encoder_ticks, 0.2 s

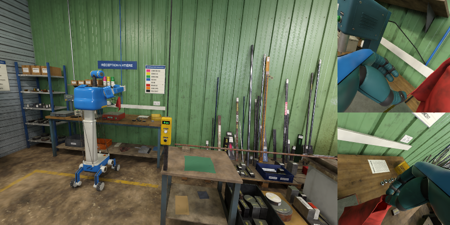R joints 95 34 -72 75 -116 110 -70, 656 -81 432, 0 0 -100, 55 -83 0, 0, tips 15 41 123, 21 54 125, 4 53 124. L joints 29 15 -58 112 -44 -97 144, 557 2 285, 87 -33 -37, -38 -92 -9, 35, tips 15 -22 125, 21 -72 125, 4 -72 125. Torso joints 801. Base. Camera -1911 -1379 653, 98 13 -18, 14 -99 4
3130,2429,1229,2901,725,3303,1249,0,15,41,123,21,54,125,4,53,124,2373,2221,1385,3322,1547,941,3688,35,15,-22,125,21,-72,125,4,-72,125,801,0,0,2048

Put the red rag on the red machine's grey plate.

3130,2429,1229,2900,725,3302,1248,1,17,54,119,20,45,121,4,51,123,2374,2221,1385,3321,1547,941,3689,35,15,-22,125,21,-72,125,4,-72,125,801,0,0,2048
